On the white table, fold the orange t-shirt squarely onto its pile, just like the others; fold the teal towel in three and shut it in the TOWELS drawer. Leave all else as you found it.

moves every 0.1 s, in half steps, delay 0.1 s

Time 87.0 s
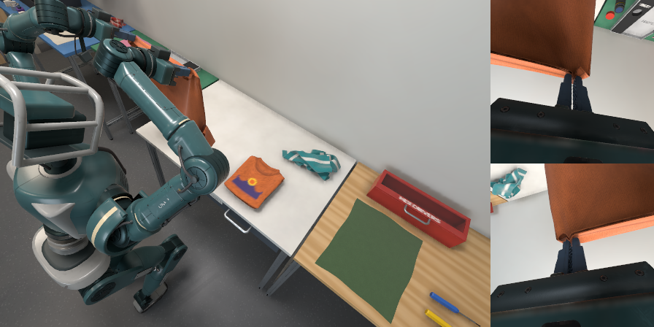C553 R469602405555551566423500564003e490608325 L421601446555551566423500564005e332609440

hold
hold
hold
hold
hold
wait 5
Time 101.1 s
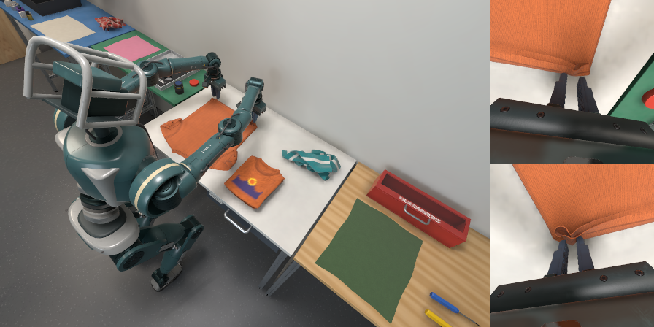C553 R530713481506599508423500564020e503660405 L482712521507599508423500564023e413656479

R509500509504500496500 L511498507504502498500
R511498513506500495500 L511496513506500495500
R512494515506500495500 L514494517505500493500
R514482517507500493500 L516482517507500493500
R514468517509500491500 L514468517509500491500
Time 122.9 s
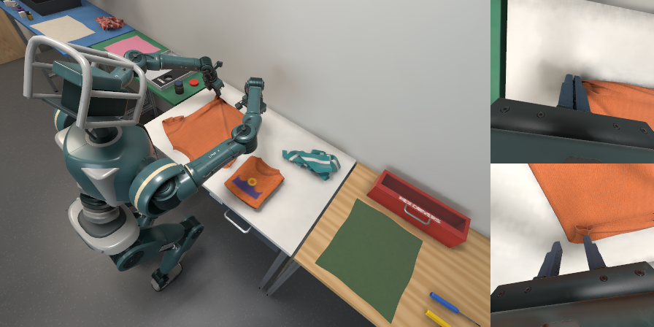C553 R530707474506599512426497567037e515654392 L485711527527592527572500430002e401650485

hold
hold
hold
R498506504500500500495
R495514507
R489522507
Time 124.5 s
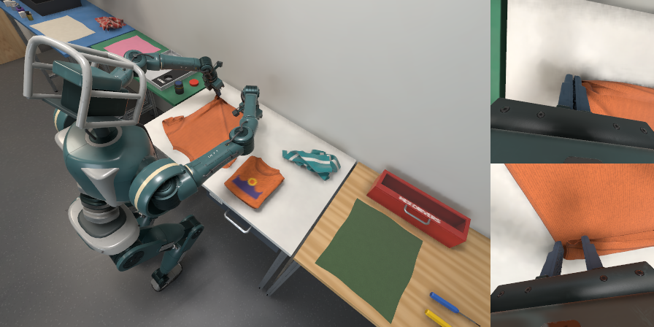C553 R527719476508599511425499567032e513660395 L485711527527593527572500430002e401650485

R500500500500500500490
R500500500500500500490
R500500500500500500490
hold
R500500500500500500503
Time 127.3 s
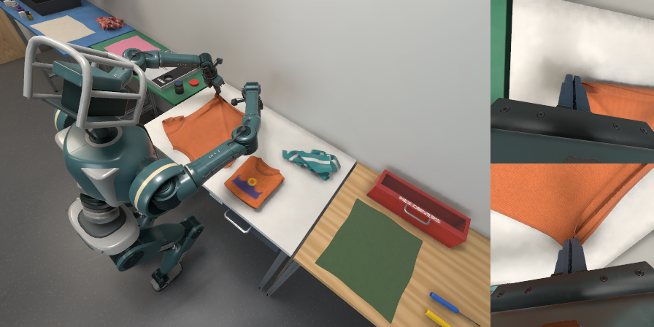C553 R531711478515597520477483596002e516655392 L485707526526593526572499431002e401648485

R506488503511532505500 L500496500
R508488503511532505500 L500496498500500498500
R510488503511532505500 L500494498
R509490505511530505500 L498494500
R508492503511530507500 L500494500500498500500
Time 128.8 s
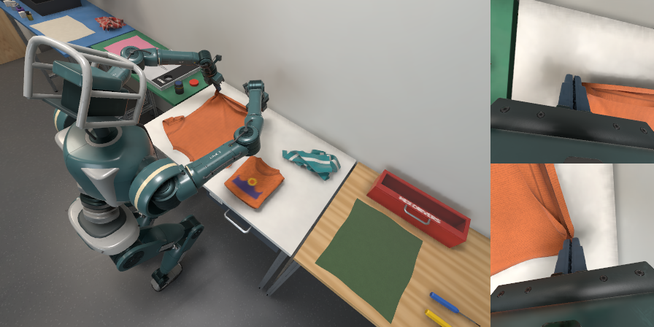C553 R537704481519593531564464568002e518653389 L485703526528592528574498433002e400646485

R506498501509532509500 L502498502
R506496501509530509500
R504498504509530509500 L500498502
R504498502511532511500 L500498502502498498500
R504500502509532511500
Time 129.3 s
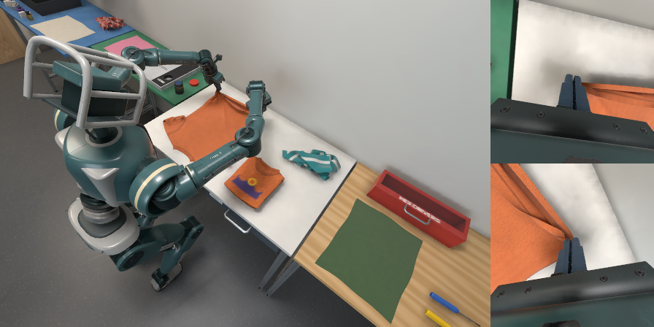C553 R539704481521592533584466542002e518653388 L485702526528592528574498433002e400646484

R506500501509530511500 L500500502
R504502502509530509500
R504502502509530509500 L502502502
R504502502509532511500 L502502502
R506502501509532511500 L502504504502500500500
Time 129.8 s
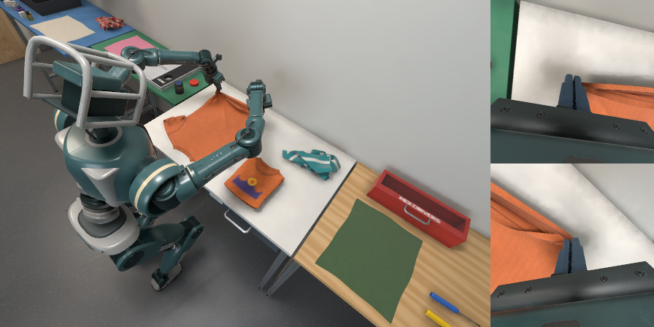C553 R540704482522591535595472512002e519653388 L486702527528592529574498433002e400646485

R506502501509530511500e500496500
R504502502509530511500 L500504504
R504502502509530511500 L502504504500500498500
R504506502507530511500 L503504506502500498500
R504506502507530511500 L503506506
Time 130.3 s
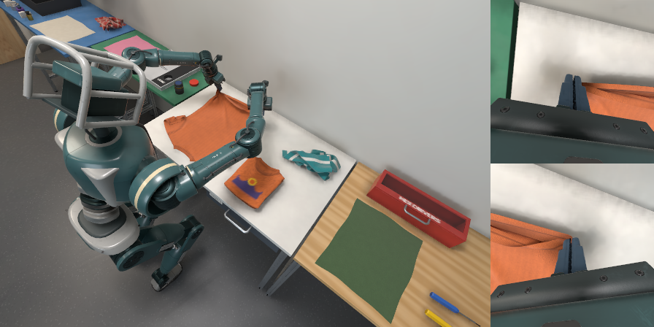C553 R541705482522590537597483482002e519653388 L486703527529591529574498433002e401646485

R502506502509530511500 L502508504
R504506502509530511500 L502506504
R504506502509530511500 L502506504502500498500
R502504502507524509500 L502506504
R502504502505516508500 L500504504
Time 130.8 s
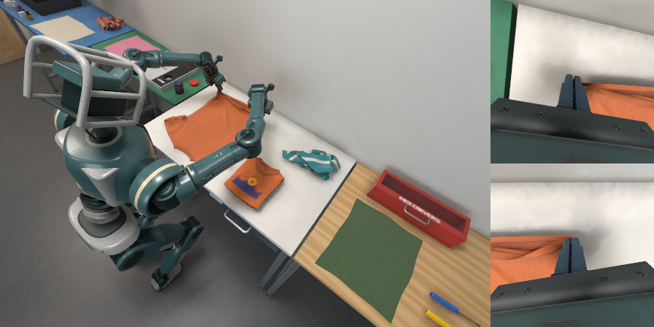C553 R542706483523590537589496454002e519654388 L487705529530590530574498433002e401648485

R502502500502510504500
hold
hold
hold
hold
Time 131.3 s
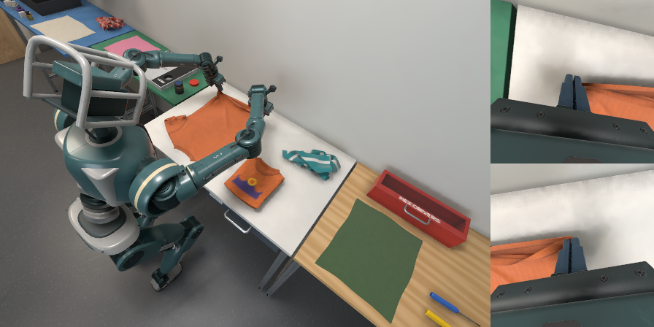C553 R542707483523590537585500447002e519655388 L487705529531590530574498433002e401648485

hold
hold
R500498500
hold
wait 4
R502502502 L500502502502500500500
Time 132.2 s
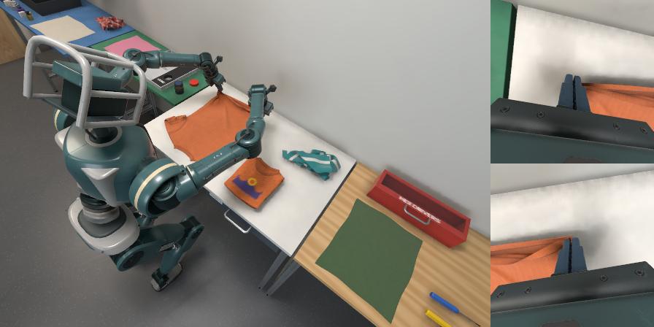C553 R542706483523590537585500447002e519655388 L487705529531590530574498433002e401648485

R504506504500500502500 L503506506
R507510505502502502500 L505510508502500498500
R509512507 L507510507
R507512509502502500500 L505510508
R507512509502504500500 L505512508502498500500
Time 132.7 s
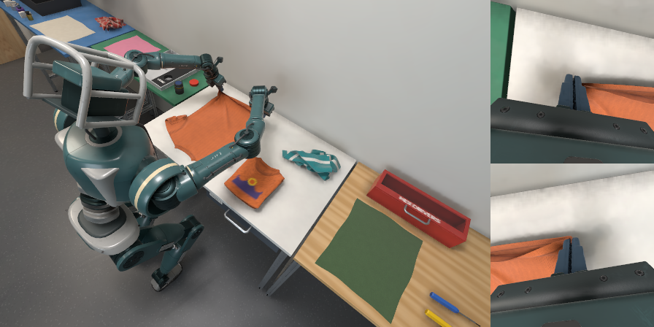C553 R543709484523590538584502446002e518656389 L488707531532589532574498433002e402649485

R507514505502504500500 L505514506
R505514506502504500500 L505514506502500498500
R503514506 L505514506
R503514506502502500500 L503514506
R504516504502504500500 L502514504
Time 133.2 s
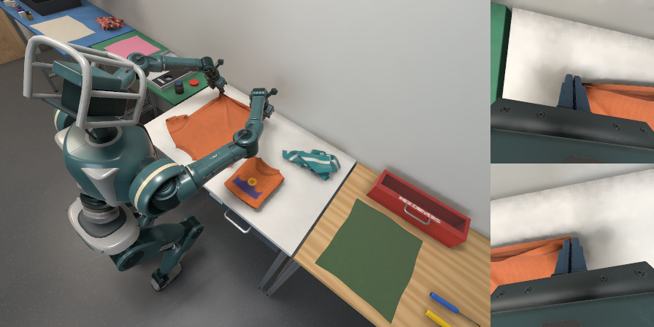C553 R544712486523589539583502444002e517658391 L490711532533589533574498433002e404652484

R504514504502504502500 L502514504502500500500
R502512504 L502512504
R500508502502502500500 L502510502
R495504507
R487500511
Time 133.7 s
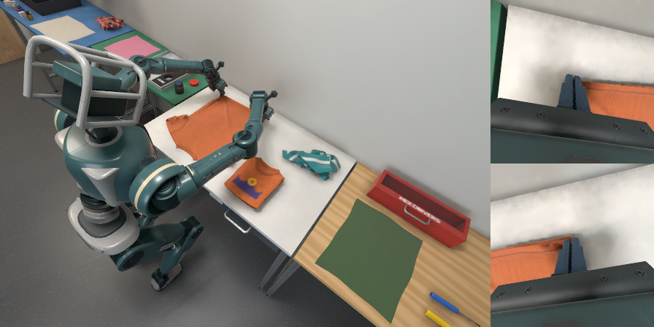C553 R545716487524588540582504442002e516660392 L490714533533588533574498433002e405654484

R479502516
R480502518500500500512
R485504512
R493502507500500500525
R498500502 L500500500500500498500
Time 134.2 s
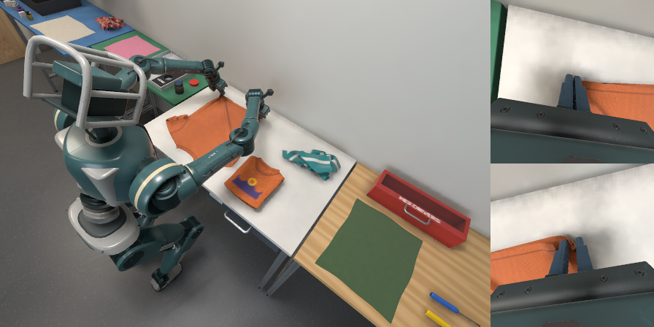C553 R540716491524588540582504442018e514661395 L490714533533588533574498433002e405654484

R498494500500500500511
R496476496
R493458491
R487446485
R478436480
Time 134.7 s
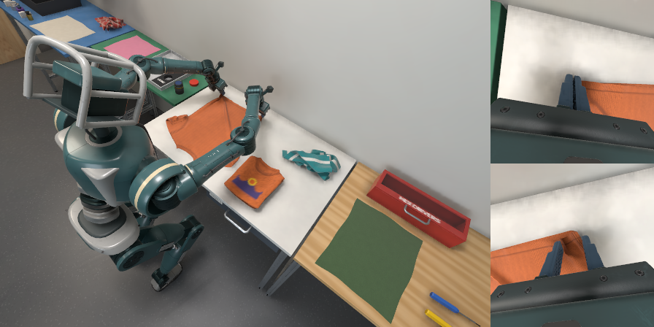C553 R539710490524588540582504442033e514658394 L490714533533588533574497433002e404654484

R468432477
R464436477
R476462484
R493488495
hold
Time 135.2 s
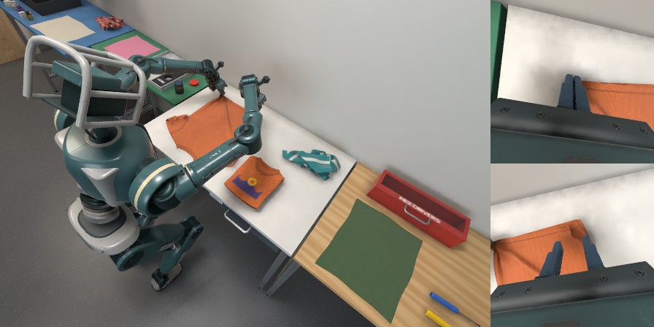C553 R532696485524588540581504442033e518649387 L490714533533588533574497433002e404654484

hold
hold
hold
R487496493498494502500
R471490487496488504500
R454486478494482505500e506480483
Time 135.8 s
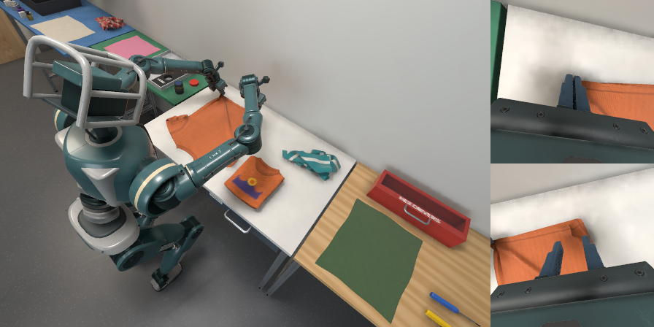C553 R531695484523589540583504444033e518648387 L490714533533588533574497433002e404654484

R441486474490478505500e504478483
R437484474490474505500
R435486476490474503500
R435490476492474503500
R434492478492474503500
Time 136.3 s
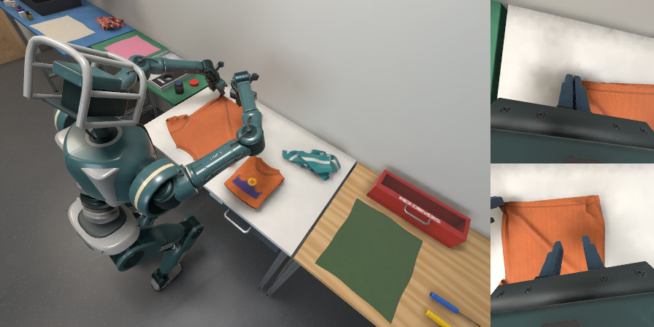C553 R516691478512592537592504462033e519644383 L490714533533588533574497433002e404654484

R436492480492472503500
R436494482494472501500
R436496484496474500500
R434496484496474500500
R434498486496472500500
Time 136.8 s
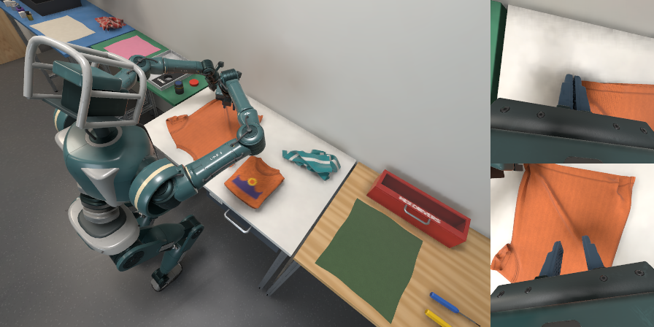C553 R498690472502594533599503486033e519643382 L490714533533588533574497433002e404654484

R437500488498472500500
R437500490498472500500
R437502490500472500500
R435504492502470500500
R435506494502470500500
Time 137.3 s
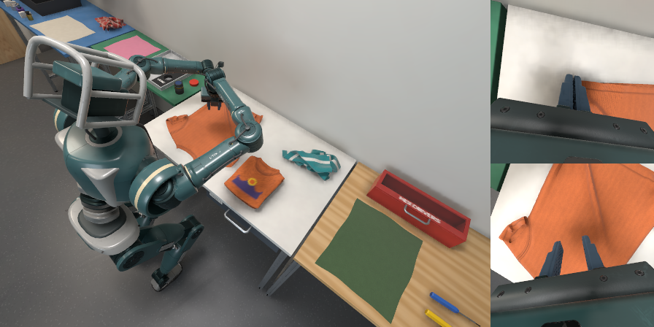C553 R480689469493595531599503513033e518642385 L490714533533588533574497433002e404654484

R435510496502472500500
R433512496504472502500
R434514498506470503500
R434518500506470503500
R434520502506470503500
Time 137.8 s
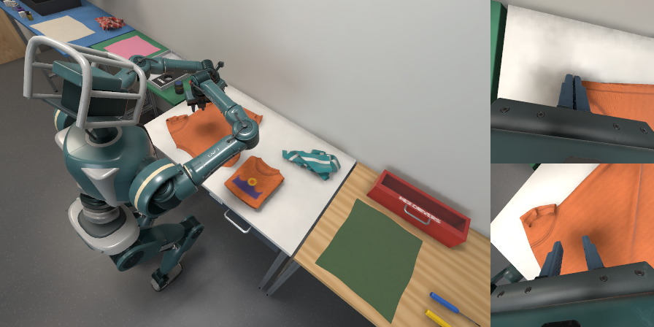C553 R462692468484594531592502540033e515645389 L490714533533588533574497433002e404654484

R434522502508470503500
R434524504511468505500
R432528507511468505500
R433528509511470507500
R435528508509470507500e482528524
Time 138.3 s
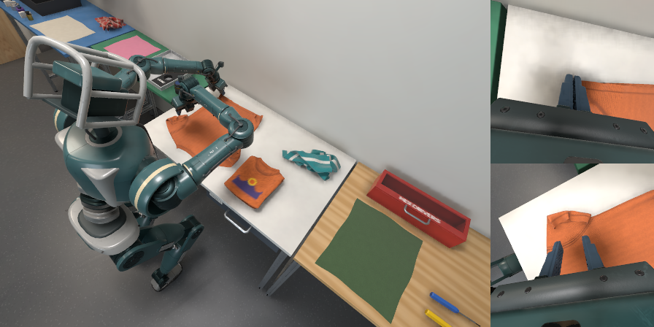C553 R444699469471590532576501565033e511651396 L490714533533588533574497433002e404654484

R448524507509476507500e484522520
R462518506507482505500
R480510502
hold
hold
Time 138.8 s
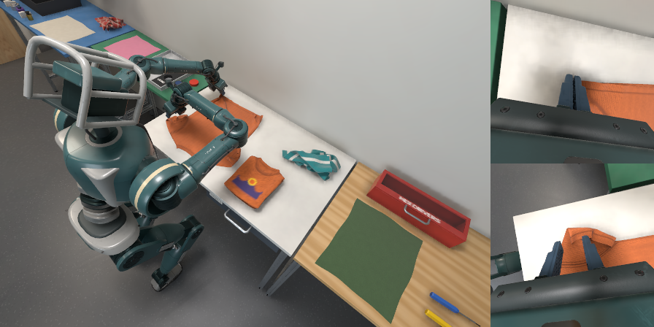C553 R431704470461587531561500579033e507657401 L490714533533588533574497433002e404654484

hold
R498508502
R496518504
R495528507
R492532505
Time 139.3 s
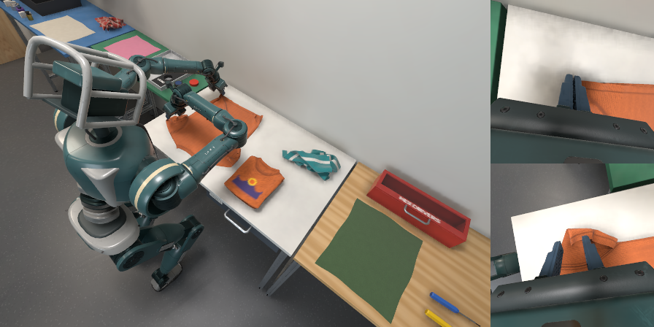C553 R431707471461587531562500579033e507658401 L490714533533588533574497433002e404654484

R494532503
R496532502
R498532502
R498528502500498500500
R500522500
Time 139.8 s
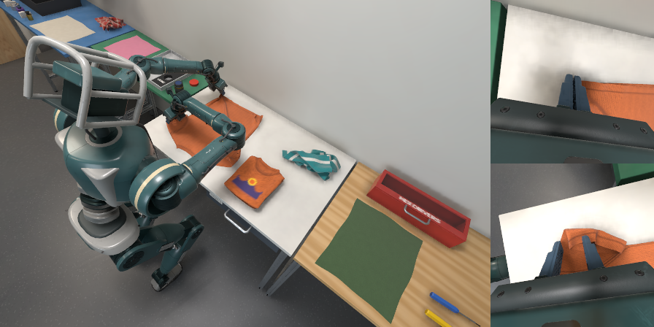C553 R430716472460587531561500579033e506662403 L490714533533588533574497433002e404654484

R500516500500500500500
hold
hold
R500500500500500500490
R500500500500500500490
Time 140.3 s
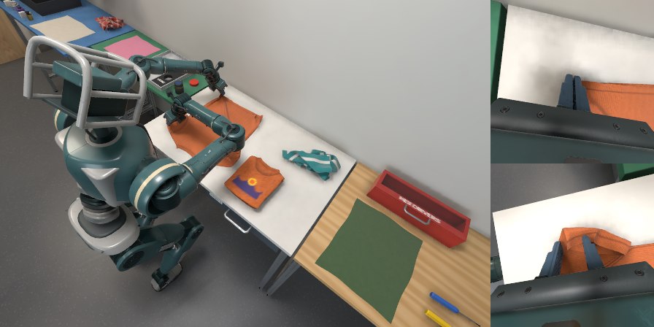C553 R430718472460587531561500579033e506664403 L490714533533588533574497433002e404654484

R500500500500500500490
R500500500500500500490
hold
hold
R500500500500500500493
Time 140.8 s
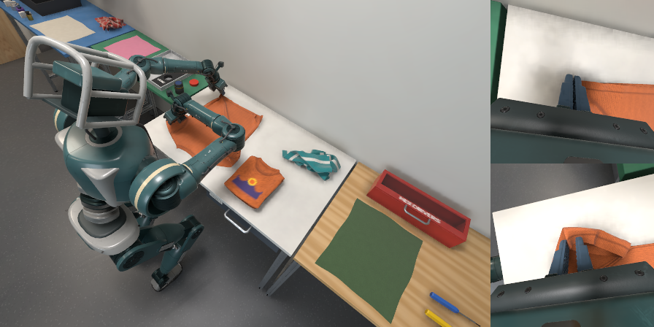C553 R430718472460587531561500579013e506664403 L490714533533588533574497433002e404654484

R500500500500500500493
hold
R500500500500500500495
hold
hold
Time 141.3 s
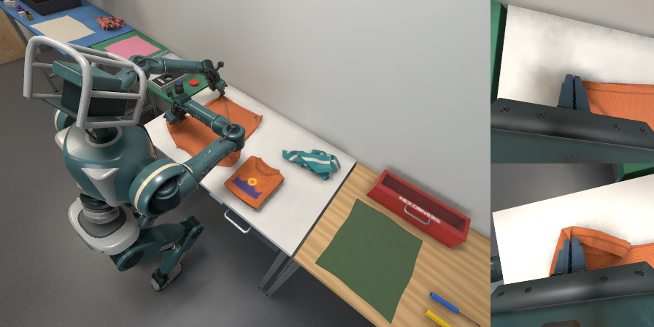C553 R430718472460587531561500579002e506664403 L490714533533588533574497433002e404654484

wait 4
R504492498 L500498500
R507486493 L500496498500498500500
R513478489500496500500 L500492498
R517474486500494500500 L500490498
R521472486500494500500 L500490496
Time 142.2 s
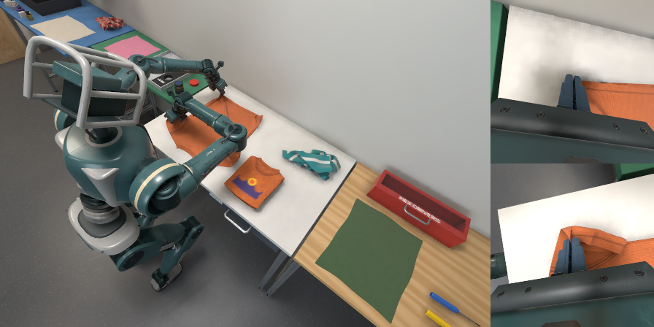C553 R432715470460586530560500580002e507663401 L490713533533588534574498433002e404654484

R523474484500494500500 L500490496
R522476482500492500500 L500488496498500500500
R524476482500492500500 L502488496
R526476479498490498500 L503488494500500498500
R530478477498490498500 L505488491
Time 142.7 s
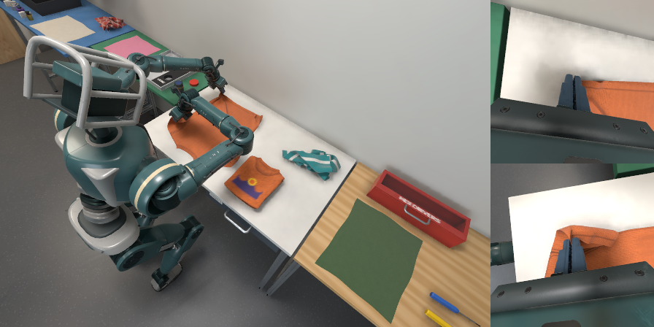C553 R438708465458586527554500584002e513661396 L490710532533588533574497433002e404652484

R532478477498490498500 L505488491500500498500
R532480477500488498500 L509488489498498496500
R532484477500488496500 L509488489
R536488476498488496500 L511490487
R536494474498488496500 L513494487500500496500
